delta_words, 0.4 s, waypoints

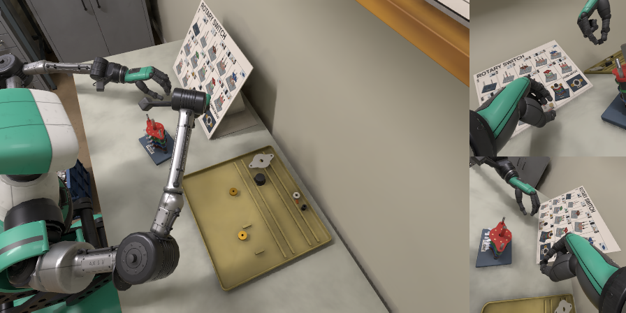R -108 641 576, 0 100 5, -5 -5 100, 1, tips 15 35 124, 16 59 126, 6 44 66, -10 42 58, -22 41 53. L -235 728 778, 64 75 -16, -77 63 -14, 20, tips 15 -30 124, 21 -64 125, 4 -65 125, -12 -65 122, -27 -67 109. Base. Camera 806, 2 82 58, 100 -2 0

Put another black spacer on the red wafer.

R left 80 up 7 away 30 cw 7 close 1t501508498i502491497m500501498r499501498l500500499 L right 0 open 1t500500500i500500500m500500500r500500500 B500500500
